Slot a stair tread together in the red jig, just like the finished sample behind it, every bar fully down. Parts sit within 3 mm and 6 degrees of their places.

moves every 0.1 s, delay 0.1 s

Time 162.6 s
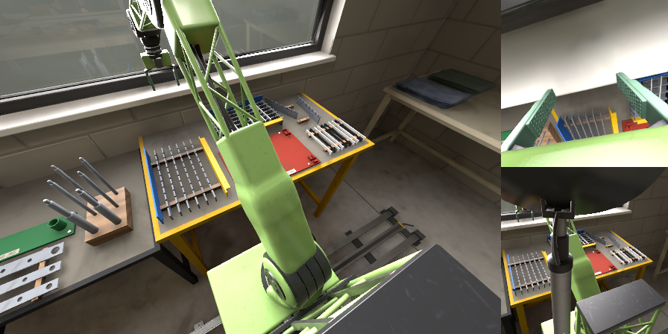C550 R399609469500600500590500544104e461513377

hold
B500503496
B500511486
B500522473
B499533460
B498542449
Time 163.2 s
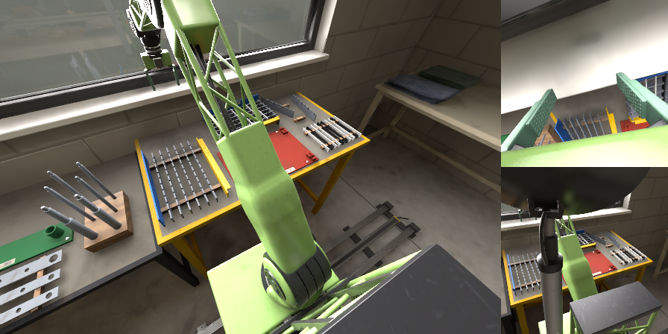C550 R399609469500600500590500544104e461514377

B497549440
B494555433
B490558429
B486559428
B484557429
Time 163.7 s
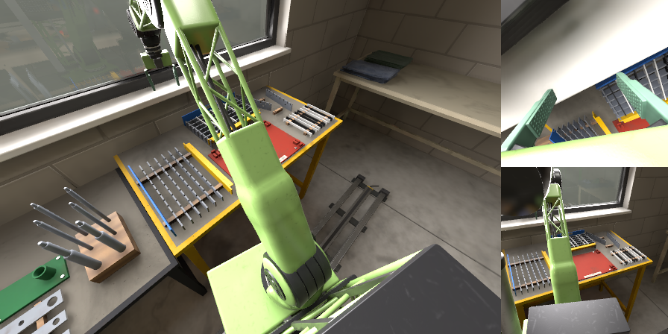C550 R399609469500600500590500544104e461514377

B482553432
B481546438
B482539447
B484530458
B487521470
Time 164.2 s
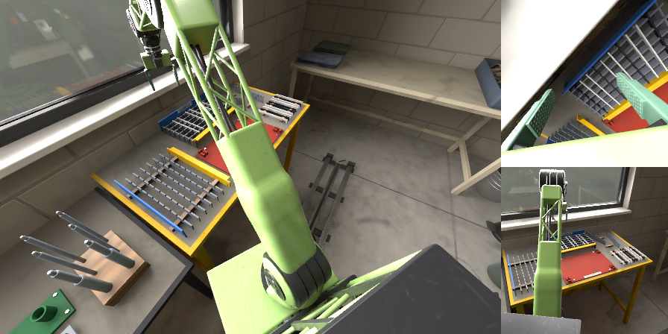C550 R399609469500600500590500544104e461514377

B493511482
hold
hold
hold
hold
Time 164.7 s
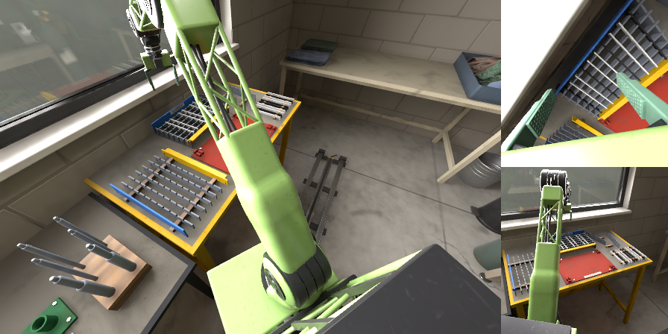C550 R399609469500600500590500544104e461514377

hold
R507505508500496500460
R516510516500492500460
R525517526500487500460
R531519532500483500460
R535522536500482500460
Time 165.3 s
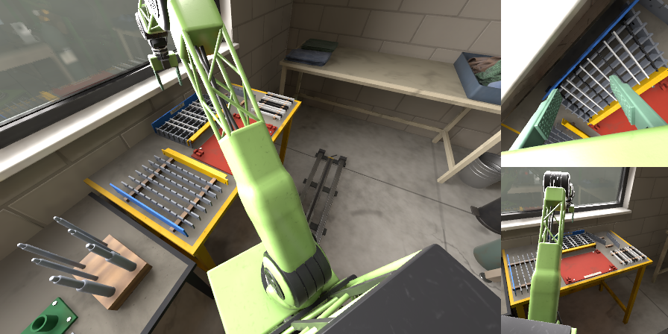C550 R409616479500600500579500561060e465518384

R535523535500482500462
R535522535500482500500
R535523536500482500500
R535523536501482500500
R535522536501482500500
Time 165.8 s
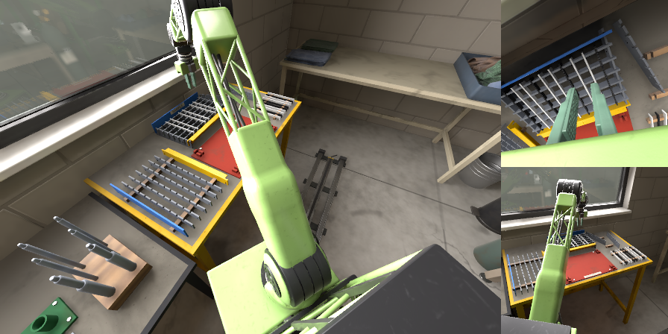C550 R427627497500600499556501583022e474528399

R535522536500482500500
R535523535500482500500
R532521532501484500500
R527517528501486500500
R520513521501489499500
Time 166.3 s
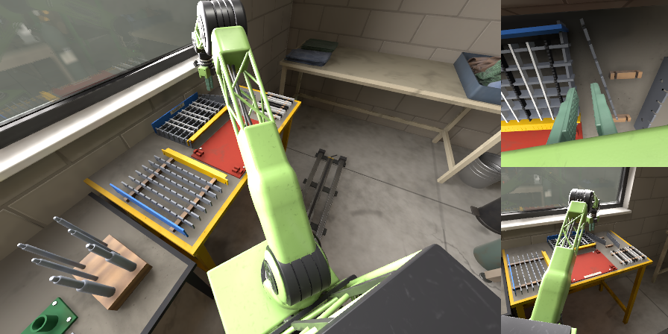C550 R448640517500600500523500597022e483542413

R512508513500493499500
R506503506500497500500
hold
hold
hold
